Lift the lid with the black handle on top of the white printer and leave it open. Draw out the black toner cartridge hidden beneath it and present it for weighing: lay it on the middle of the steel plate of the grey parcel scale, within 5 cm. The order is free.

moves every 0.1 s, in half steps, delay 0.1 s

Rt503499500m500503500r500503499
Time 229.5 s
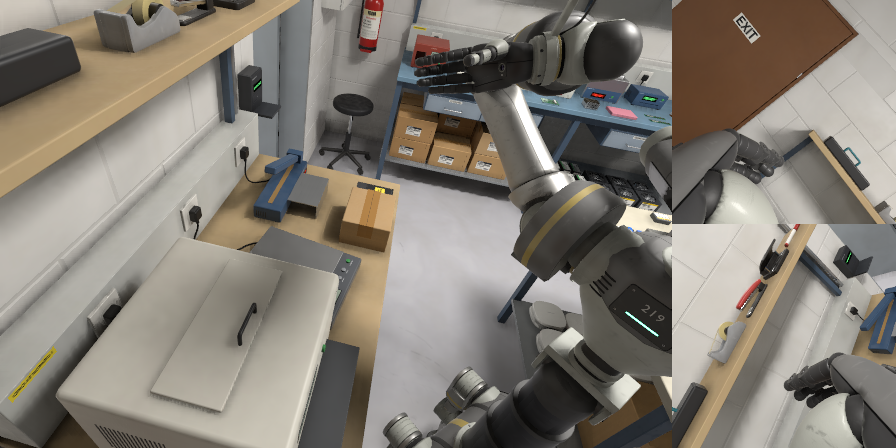C542 R540539378410509457463539584081t513490603i518589604m503589605r489590602l476588586e586562445 L572568277447492585585495553080t513510603i518411604m503411605r489410602l476412586e644641229

Rt519498499m500515496r498516493l497507495
Rt519498498m500518494r498517492l496505497
Rt519499498m500517493r498516491l496505497
Rt518500496m500513494r498512491l497505496
Rt516501496m500509495l498505496
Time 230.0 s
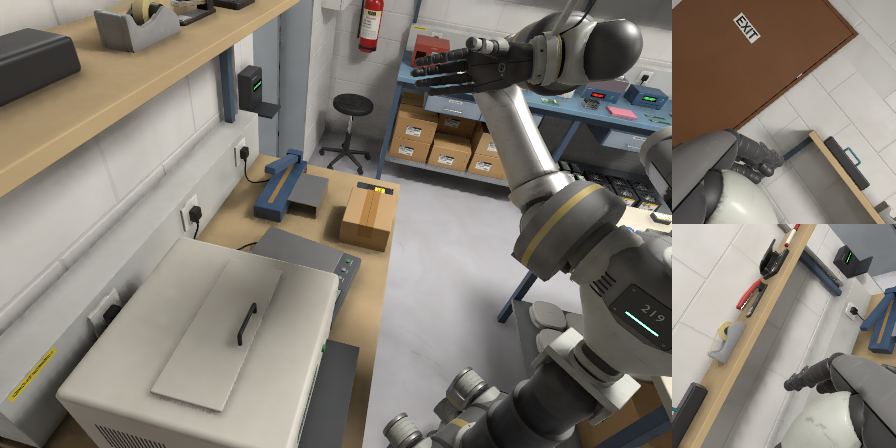C542 R540539378410509457463539584081t534488601i518589604m503609599r487609593l473593583e586562445 L572568277447492585585495553080t513510603i518411604m503411605r489410602l476412586e644641229

Rt517501495m500507497l499505496
Rt517502493m500506497r500502499l499504495
Rt516502492m500505497l499504496
Rt516503491
Rt513503492
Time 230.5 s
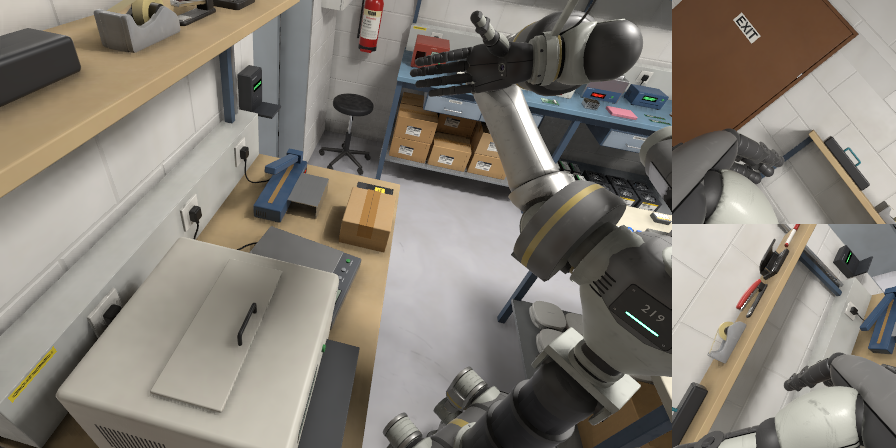C542 R540539378410509457463539584081t561490591i518589604m503620593r486616588l471599577e586562445 L572568277447492585585495553080t513510603i518411604m503411605r489410602l476412586e644641229

Rt511503493
Rt511503492
Rt511504490
R498502499t512505488
R490506492505500497500t511505488
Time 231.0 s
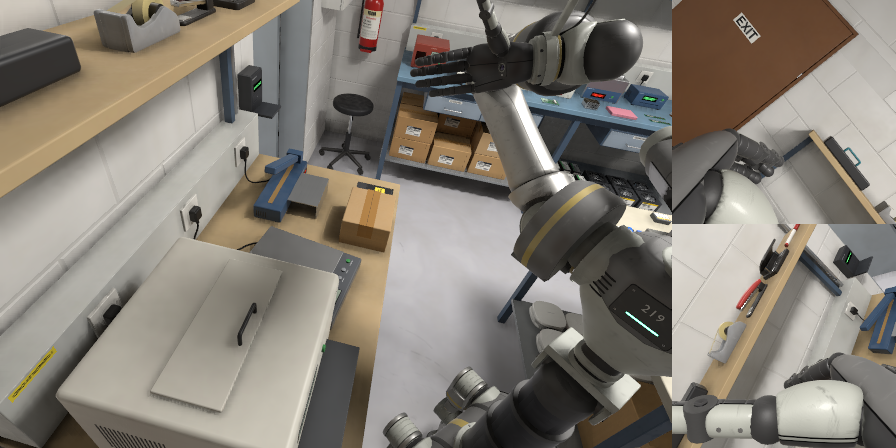C542 R540539378410509457463539584081t580495578i518589604m503621593r486616588l470601575e586562445 L572568277447492585585495553080t513510603i518411604m503411605r489410602l476412586e644641229

R476512484514498496500t508504491
R460520474523496495500t508504490
R446534465532494494500t508505488e473490479
R436546458541492490500t508507486e465490472
R425562452548490488500t508508484e463488465
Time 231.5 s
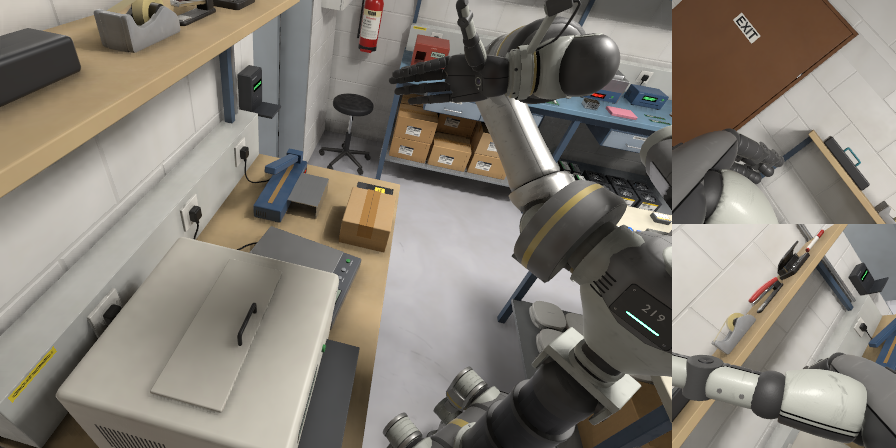C542 R530545372412522457462523590081t595503560i518589604m503621593r486616588l470601575e582559442 L572568277447492585585495553080t513510603i518411604m503411605r489410602l476412586e644641229

R418576448553488486500t506507486e460490462
R417592445560484484500e453492457
R419606446564480483500e450498454
R423620452567478482500e449502451
R432632457567476482500e447510451
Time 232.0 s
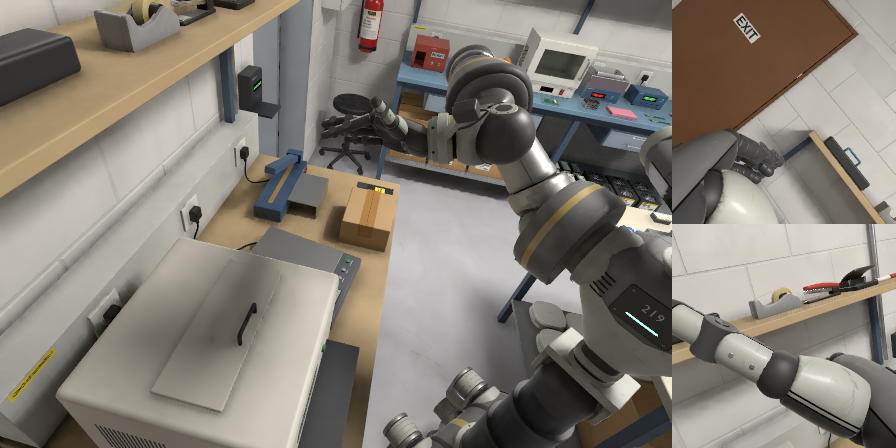C542 R508571358424557468449480584081t602511544i518589604m503621593r486616588l470601575e570557431 L572568277447492585585495553080t513510603i518411604m503411605r489410602l476412586e644641229

R443636462565474481500e449514451
R452636472563474481500e450520454
R463632479561472482500e453524457
R475624486554474482500e460526462
R484610491545476483500e466526468
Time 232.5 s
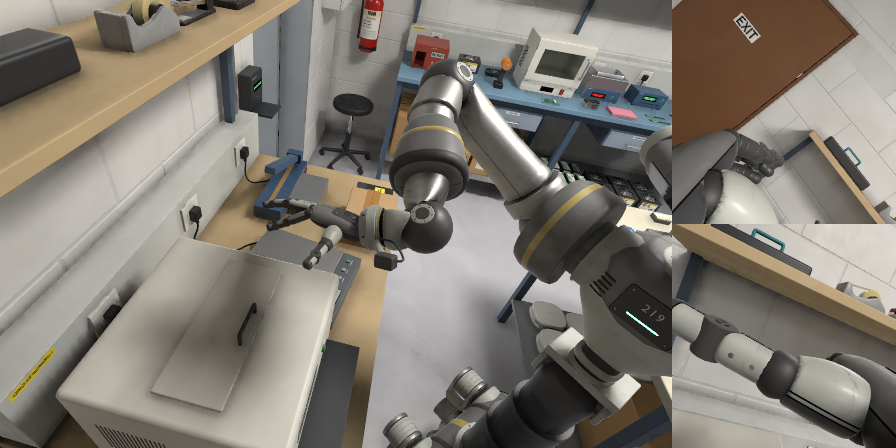C542 R495609351442582494426451546081t602511543i518589604m503621593r486616588l470601575e556561418 L572568277447492585585495553080t513510603i518411604m503411605r489410602l476412586e644641229

R492592493538478487500e473522474
R497572497528484490500e479518480
R500548500520490492500e487514487
R499524502510494495500
hold
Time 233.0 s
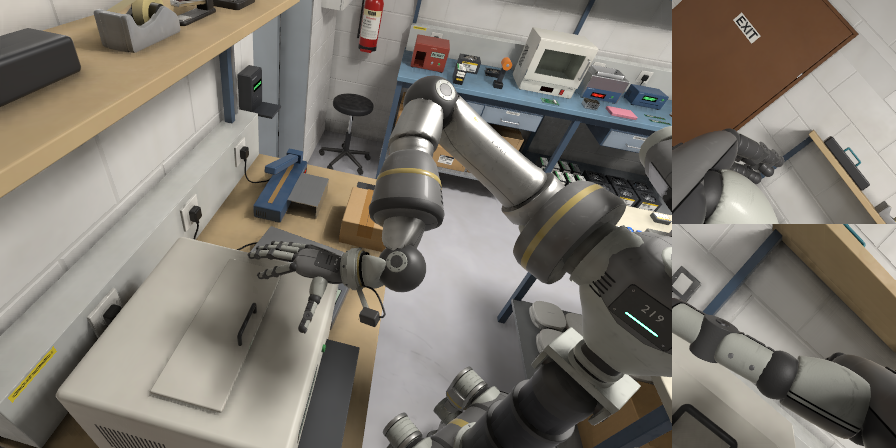C542 R493629350451587511415450519081t602511543i518589604m503621593r486616588l470601575e549566411 L572568277447492585585495553080t513510603i518411604m503411605r489410602l476412586e644641229

R500500500
hold
hold
R503520492
R508540484
R509554478
